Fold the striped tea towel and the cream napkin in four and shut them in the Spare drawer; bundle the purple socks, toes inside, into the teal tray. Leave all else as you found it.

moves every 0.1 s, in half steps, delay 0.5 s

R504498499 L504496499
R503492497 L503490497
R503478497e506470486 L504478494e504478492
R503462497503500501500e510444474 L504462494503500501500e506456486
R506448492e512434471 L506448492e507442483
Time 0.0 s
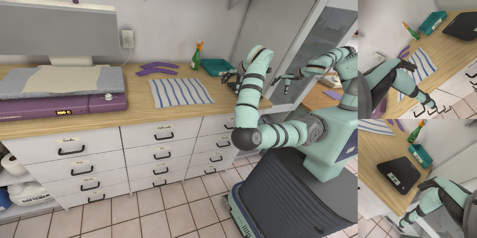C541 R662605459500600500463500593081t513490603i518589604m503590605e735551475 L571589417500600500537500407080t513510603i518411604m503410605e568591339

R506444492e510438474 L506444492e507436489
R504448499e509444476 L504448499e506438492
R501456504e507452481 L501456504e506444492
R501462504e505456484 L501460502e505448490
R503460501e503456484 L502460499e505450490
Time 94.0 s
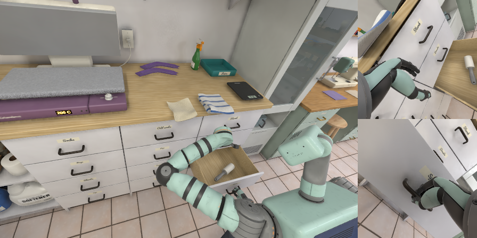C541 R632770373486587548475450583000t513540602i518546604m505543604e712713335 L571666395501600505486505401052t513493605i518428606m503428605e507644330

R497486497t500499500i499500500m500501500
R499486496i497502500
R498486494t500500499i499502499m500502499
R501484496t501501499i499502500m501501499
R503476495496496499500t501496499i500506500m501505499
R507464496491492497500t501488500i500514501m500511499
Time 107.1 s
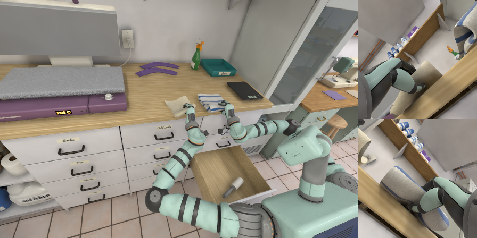C541 R575627433473537589489407535011t513521606i518544606m503544607e663625398 L525627418473537589511593464004t513471604i517451605m504458606e500651310

R512456460465500490500e491464486 L514456460465500488500i500507498
R515458455465500488500t505542478i497475485m500486492 L516458457465500488500t501481494i499510496m501507496
R515458455463500489500 L515460455463500489500t503468486i498518491m501511493
R514462458468500491500 L516460457465502490500t505458477i497524486m501515491
R514468464472500492500m500486492 L516468465472502492500m501516490
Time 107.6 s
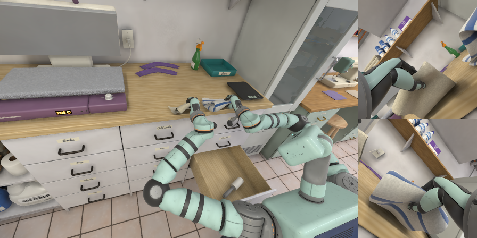C541 R577614425477564574482423561006t513523605i518542605m504543606e664614395 L528614410477564574518577439001t513471606i518455606m503459607e500631309

R509478476482500495500 L512478477482500495500m501516490
hold
R503496497497500499500 L503496497
hold
hold
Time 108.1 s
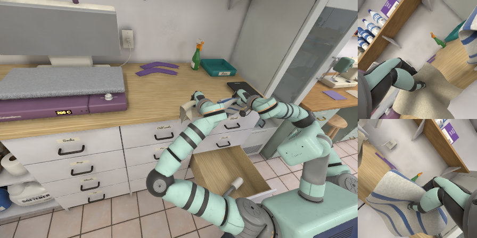C541 R581605413485585550475448581006t513523605i518541605m504542606e662603390 L531604398485585550525552418000t513470605i518457606m504458607e502621313

hold
hold
L504496501
hold
hold
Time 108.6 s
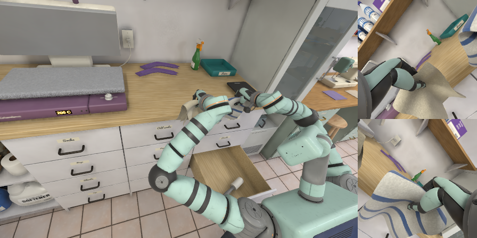C541 R581603411486588545474453584006t513523606i518541605m504542606e661602389 L532603396486588545526547415000t513470606i518457606m503458607e503619314

L503494497
hold
hold
hold
hold
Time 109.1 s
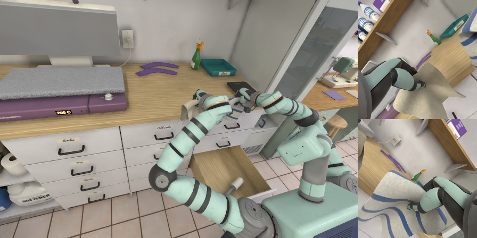C541 R581603411486588545474453584006t513523606i518541605m504542606e661602389 L532603396486588545526547415000t513470606i518457606m503458607e503619314

hold
R515518487493502498500 L515520487493500498500
R527544479486502496500 L527544479486500496500
R539562483484498497500 L541562485484500495500
R550576492484496497500 L553576494484500495500
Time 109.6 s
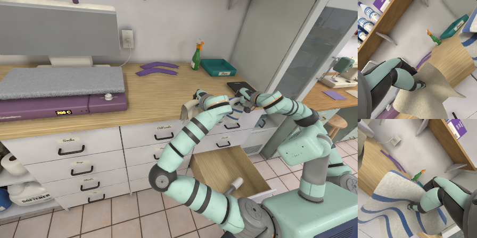C541 R581603411486588545474453584006t513523606i518541605m504542606e661602389 L532603396486588545526547415000t513470606i518457606m503458607e503619314

R556584499484496495500 L558584498484500497500
R556586499483496493500 L559586500486502496500
R554586499484496495500i497475485e552556525 L559586500486502494500
R554586499484496495500e552564523 L558586498484500495500
R557586501484496495500e554564518 L558586498484500497500
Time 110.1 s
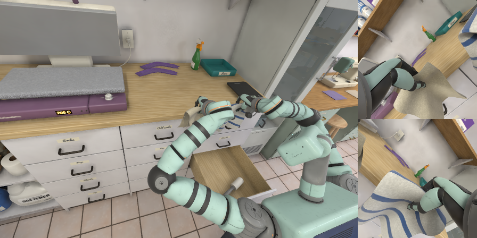C541 R587614408488592537472461588006t513523606i518541605m504542606e670605394 L539614393489592536527538412000t513470606i518457606m503458607e503620314

R557588501484496495500e557564513 L557586501486500496500
R554582504486496494500m501486492e555562508 L558586503486500496500
R552576504487496494500e556562503 L557586501488500495500
R550576505487496494500 L556586499488500495500
R549574507488496495500t505544477i496475485 L557586501489500497500
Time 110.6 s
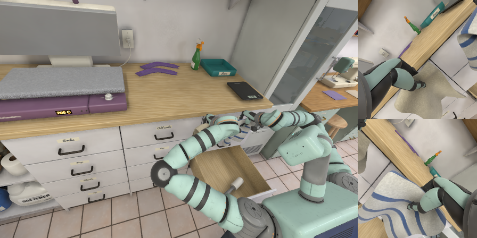C541 R602639408491597523467475591006t513523606i518541605m504541605e685619400 L554639393493597523528524407000t513470606i518457606m503458607e505626323

R549572509490496495500 L555588501489500497500
R551572509490496495500 L555588501491502497500
R549572509488496495500t505545477 L555586501491502497500
R549574509488496495500m502486492 L555588501490500495500
R549572509490494495500 L554588499490500495500
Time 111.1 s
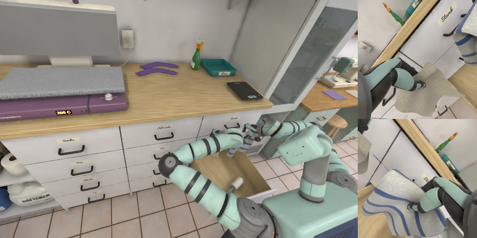C541 R617663409495599511463488592006t513522606i518541605m503541605e701635400 L570665393496599511529512405000t513470606i518457606m503458607e512635337

R547572508490494495500 L554588499491500497500
R544574507490496495500 L552590500491500497500
R540578506488496495500 L546590498488500495500
R529578505483498493500 L532586494484500495500
R517580501480500490500 L518584492477500493500
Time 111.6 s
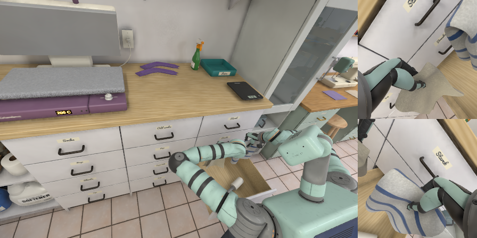C541 R630684412499600501458498591006t514522606i518540605m503540605e717647395 L585690394500600501529501404000t513470606i518457606m503458607e522651348

R506582498477500488500 L510584491474500491500
R501582496475500489500 L505582488474500491500
R499580496475500489500 L502582487474500490500
R501582496477500488500 L502582487474500490500
R499582496477500488500 L502582487474500491500
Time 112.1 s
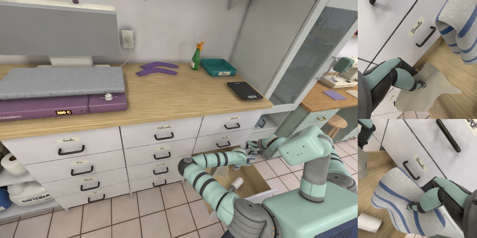C541 R641706414505599489456512589006t514521606i518540605m504540605e723656390 L597715394503599487529487405000t513470606i518457606m503458607e532667351

R498580494477500488500 L501582489475500493500
R499568496485500492500 L501572491484500495500
R499554498492500496500 L500560494492500496500
R500540500 L501550497497500497500
R500532500497500499500 L500542500497500499500
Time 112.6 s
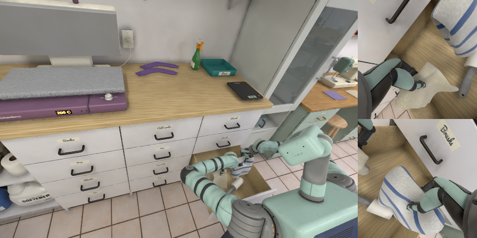C541 R642730413516593467458537583006t514521606i518540605m504540605e715667390 L599739390511592462527460412000t513470606i518457606m503458607e537679347

R496522506500500500500 L498530501
R494512513504500501500 L496520506
R490504520509500503500 L496510514504500501500
R483500531515500508500 L493502525
R479502540520500510500 L489498537509502501500
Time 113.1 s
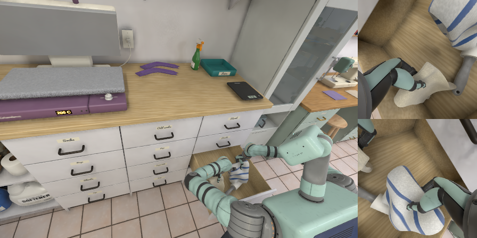C541 R642747412521588457460548578006t514521606i518540605m504539605e709675389 L599758388515586451525448418000t513470606i518457606m503458607e543686345

R477508545523500512500 L486498547513504502500
R477516547527500512500 L485502551518506503500
R477524547530500514500 L485508551522506503500
R477532541528500514500 L484512549525506505500
R482540535525500513500i495475484 L486516547527508504500
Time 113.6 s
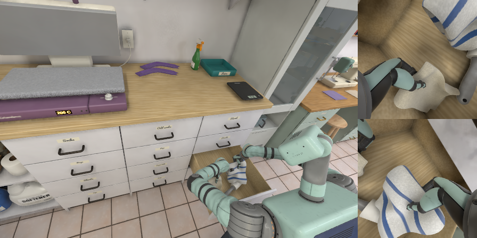C541 R639750419518592464459540582006t514521606i518540605m504540605e707678389 L598762393514586452525450417000t513470606i518457606m503458607e546687346

R484548530520500508500 L486522542527508504500
R487554525 L487526538528506503500
R490552520497502499500i495474484 L489528531528506502500
R492544515490502495500 L490528526523506501500
R494530508490500495500 L495522516520504502500
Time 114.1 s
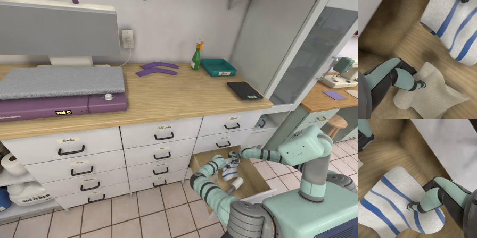C541 R632758432506599487455515588006t514522606i518541605m504540606e702685385 L593766408509594468521466408000t513470606i518457606m503458607e550688347

R497516503492500496500 L496514508513502502500
R498506501 L499508503i497526485
Lm502518489
R501500497
hold
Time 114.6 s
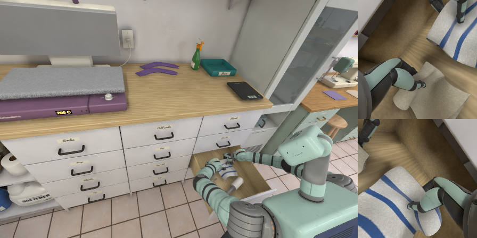C541 R629772438506599487456515588006t514523606i518542605m503541606e688689384 L590774418505599489516488402000t513470605i518456606m503458607e555691346

hold
hold
Rt504541480i496477486m501487491 L499500498504498501500t505464480i498524487m502515490
R499496498501498497500t501524491i499494496m500501497 L500498500509498501500t502482492i499508496m500500497
R500496500502498499500t499500498i500514500m500517499 L499498503509500501500t500508499i500487500m500486499
R498494501505500503500t499489499i500520500m500519499e495496504 L499496504509500501500t500519499i500480499m501480498
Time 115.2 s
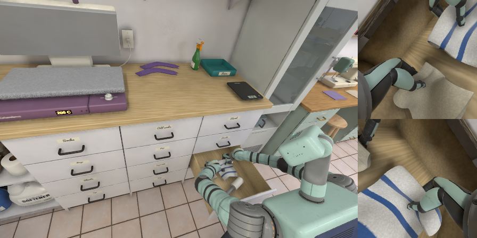C541 R628774439507598484456517588006t514523606i518542605m503541607e686689385 L590775419505600493515492401000t513469605i518456606m503457608e556691346

R499492503508500504500t498486499i498521498m500516498 L499490509511500503500t500524500i500480499m501481498
R497488503508500504500t499486500i498518498m500514499 L497486511513500502500t500516500i500486499m501486498
R499490503508500504500t500494500i499507500m500507500 L494486514515500501500t500506500i500494500m500494499
R498490501509500503500t500499500i500500501m500503500 L493488519515500501500i500499500m500498500
R498490501510500505500t500502500m500499500 L494490521513500502500
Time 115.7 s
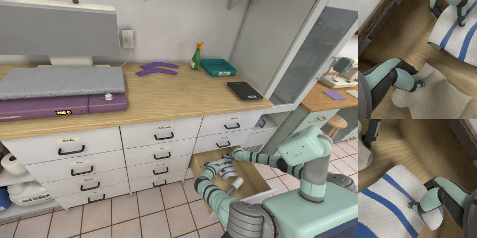C541 R628774439507599486455516588019t514523604i519554606m503555606e686689385 L590775421504600499515498401014t513473604i518446606m503446607e556692345

R501490502513500506500 L493492523513498502500
R499484498513500506500 L493496523513500502500
R500478494513500506500 L494498521511500501500
R506472487512500505500 L495498516509500501500
R509464482510500505500 L497494511
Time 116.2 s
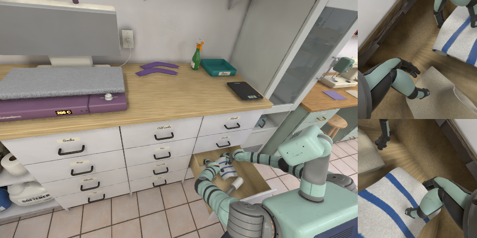C541 R627772441504600494455507589042t513512604i517567606m503567605e688689384 L588773427502599511515511402042t513488604i518433605m503433605e556693344

R514450470508500504500 L499480503501500502500e497488509
R516438459 L501462491496498501500
R514430451e552480498 L502448480490498503500
R511424444496500499500e547474502 L502438474489500504500
R510418438493500498500e542474501 L495426464490502501500
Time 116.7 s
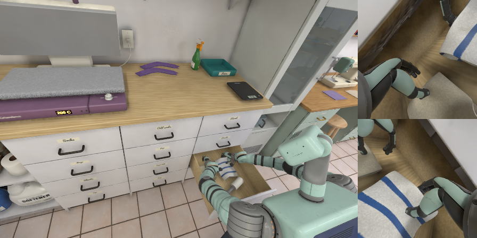C541 R628766440498600505455495589040t513513604i517566606m503566605e697691382 L587773433500598520515519403042t513488604i518434605m503433605e562693346

R508414434494500496500e535474504 L487414452492504501500
R507412431494500496500 L482410445494506500500
R506414433492500496500 L480410443493506498500
R505426444 L477410442491506499500e431460482
R505444456495500497500 L477408442492506501500e436452485
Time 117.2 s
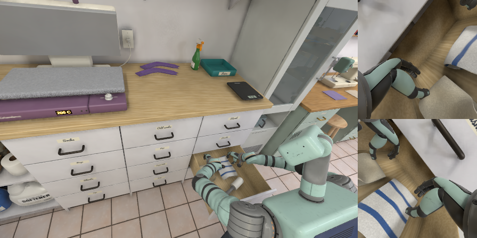C541 R632747426497600505455494589040t513513604i517566606m503566605e713686381 L587759427498599513515513402042t513488604i518434605m503433605e547688345

R502468474 L478408444492506501500e442452483
L478408444492506501500e448450481
L478410444492506501500e452446482
L478410446493506498500e455444483
L483424453493506498500e463450484
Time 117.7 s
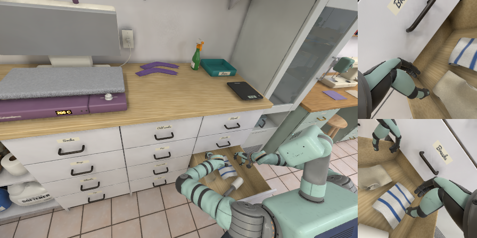C541 R634727411499600501455498589040t513513604i517566606m503566605e719680381 L581734412499600508510508401042t513488604i518434605m503433605e527679339

L486440464494504500500
L493464479
hold
hold
hold
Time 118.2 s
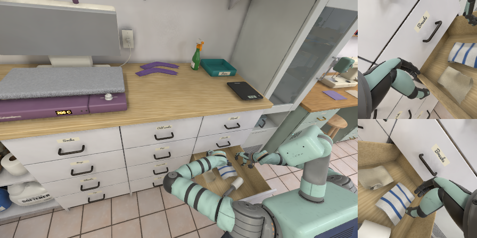C541 R634726410500600500455500589040t513513604i517566606m503566605e719680382 L576712398500600503504503400042t513488604i518434605m503433605e513665333

L499496498
hold
R499496498
R497496499
hold
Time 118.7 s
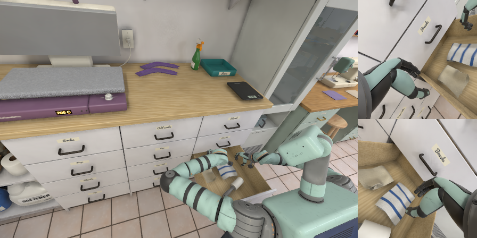C541 R634726410500600500455500589040t513513604i517566606m503566605e719679382 L575707395500600501504501400042t513488604i518434605m503433605e512661332

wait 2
R495498472497500499500t500505500i500494500m500495500
R490502442497502499500t500511500i500488500m500489500
R486504418497502499500t500511500i500487500m500488500
R484504404497504499500t500510500i500493499m500493500e474540483
R482506397495504497500t500503500i500496499m500495500e465546477
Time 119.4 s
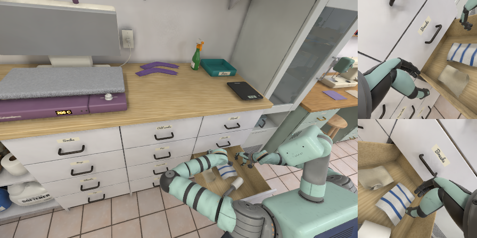C541 R633726410500600500455500589040t513513604i517566606m503566605e719679382 L575707395500600501504501400042t513488604i518434605m503433605e512661332

R479506395495504497500t500503500i500498500e459556469
R481506395495504497500i500497500m500499500e456562460
R482506397495504497500t501510497i500492498m500497499e454566448
R486504397497504499500t500502500i500498500m500499500e458566434
R493504393497506499500t500499500i500502500e463564417
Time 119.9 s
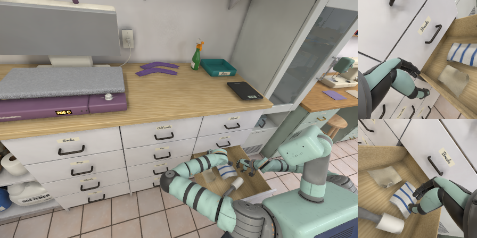C541 R630727391501600498457502590017t513525604i517553605m503554605e713689377 L575707395500600501504501400042t513488604i518434605m503433605e512661332

R502504394497508499500
R507506397497508499500m500501500
R509518409497506499500
R508532428497506499500
R506548460
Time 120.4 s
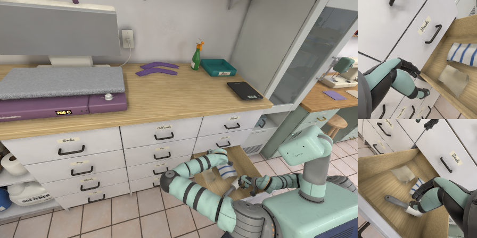C541 R626729362502600494461506592007t513530603i517548605m503551605e702707360 L575707395500600501504501400042t513488604i518434605m503433605e512661332

R503556489500500500500
R498546513505498503500
R497530528512498505500
R496516539516498505500
R496510552517498507500
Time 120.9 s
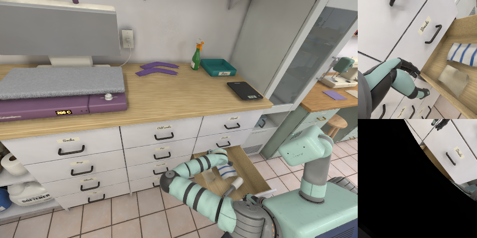C541 R628735338503600492467509594013t513527604i517552605m503552605e702715342 L575707395500600501504501400042t513488604i518434605m503433605e512661332

R499508568520496508500m500503501e504466572
R501508582523496507500e505456580
R502506590524498509500m500504502e505452574
R502506592524498509500e507450567
R502506592521496508500e505450561
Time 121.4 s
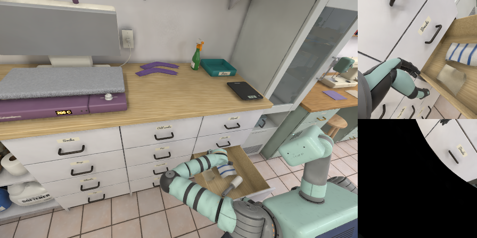C541 R627745344499600502466498594012t513527604i517552605m504550604e703710354 L575707395500600501504501400042t513488604i518434605m503433605e512661332

R500504592520498508500m499503501e503452556
R499502595517500507500e501454548
R497502595514500506500m499503500e500454544
R497502595513498506500e496456539
R499502595512498505500e495460535
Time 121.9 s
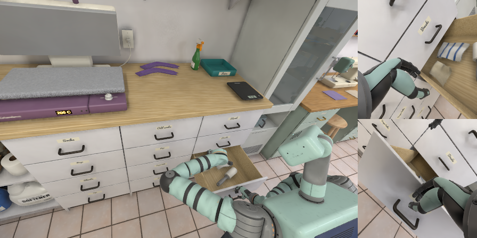C541 R626748367491597524464475590012t513527604i517552605m504551606e704698372 L575707395500600501504501400042t513488604i518434605m503433605e512661332

R499502595512500505500e491466530
R499502595513500506500e490470526
R497502595513500506500m500501500e486474521
R498502591512500505500e483480518
R498500578510500505500e482486514
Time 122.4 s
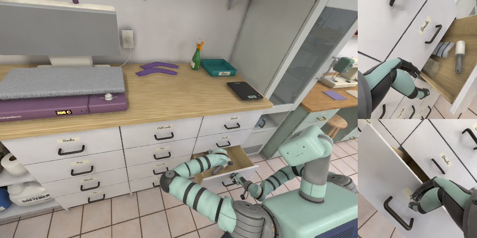C541 R625749393484591537464460584013t513527604i517552605m503553606e703687383 L575707395500600501504501400042t513488604i518434605m503433605e512661332

R499500561508500504500e482490510
R495498550
R489496545
R489496539
R491496532
